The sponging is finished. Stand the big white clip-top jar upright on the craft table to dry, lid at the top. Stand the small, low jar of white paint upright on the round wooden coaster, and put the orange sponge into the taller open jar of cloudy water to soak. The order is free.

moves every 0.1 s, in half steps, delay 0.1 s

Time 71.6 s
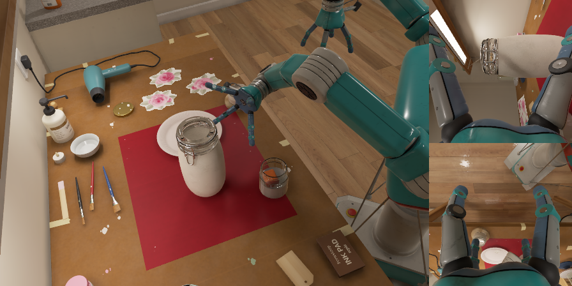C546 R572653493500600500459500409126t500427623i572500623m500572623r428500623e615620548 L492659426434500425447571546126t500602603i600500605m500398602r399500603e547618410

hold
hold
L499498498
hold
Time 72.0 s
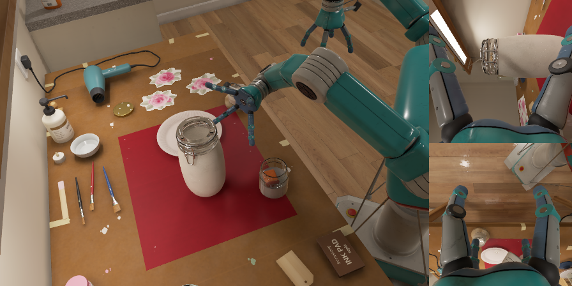C546 R572653493500600500459500409126t500427623i572500623m500572623r428500623e615620548 L492659426434500425447571546126t500602603i600500605m500398602r399500603e547618410

hold
hold
hold
hold
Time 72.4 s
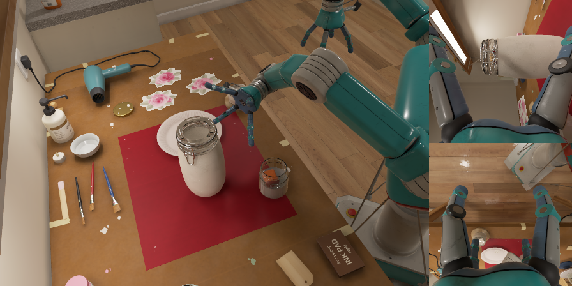C546 R572653493500600500459500409126t500427623i572500623m500572623r428500623e615620548 L492659426434500425447571546126t500602603i600500605m500398602r399500603e547618410

hold
hold
hold
hold
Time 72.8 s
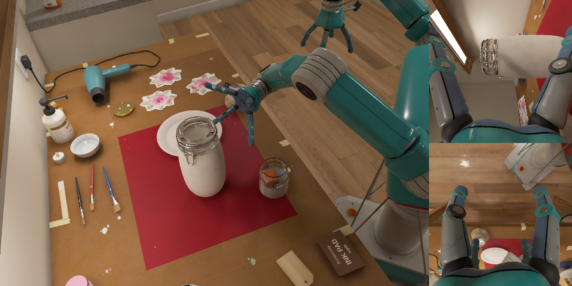C546 R572653493500600500459500409126t500427623i572500623m500572623r428500623e615620548 L492659426434500425447571546126t500602603i600500605m500398602r399500603e547618410

hold
hold
hold
hold
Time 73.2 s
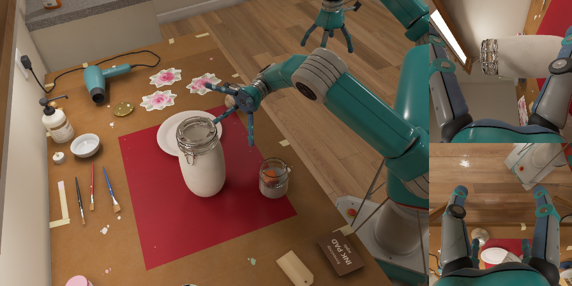C546 R572653493500600500459500409126t500427623i572500623m500572623r428500623e615620548 L492659426434500425447571546126t500602603i600500605m500398602r399500603e547618410

hold
hold
hold
hold
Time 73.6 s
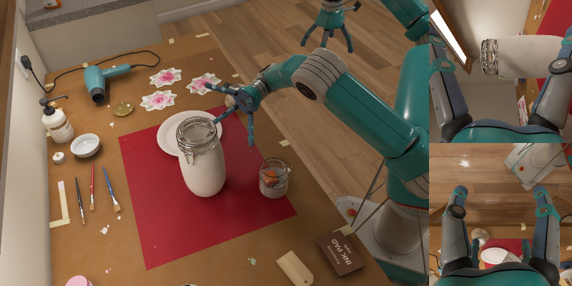C546 R572653493500600500459500409126t500427623i572500623m500572623r428500623e615620548 L492659426434500425447571546126t500602603i600500605m500398602r399500603e547618410

hold
hold
hold
hold
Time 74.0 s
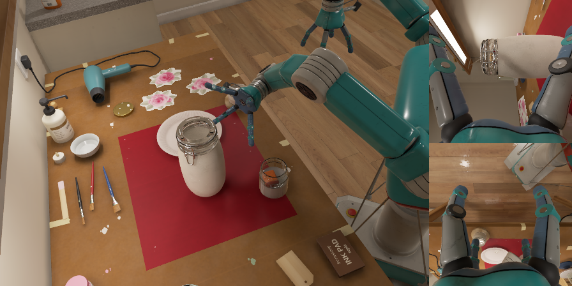C546 R572653493500600500459500409126t500427623i572500623m500572623r428500623e615620548 L492659426434500425447571546126t500602603i600500605m500398602r399500603e547618410

hold
hold
hold
hold
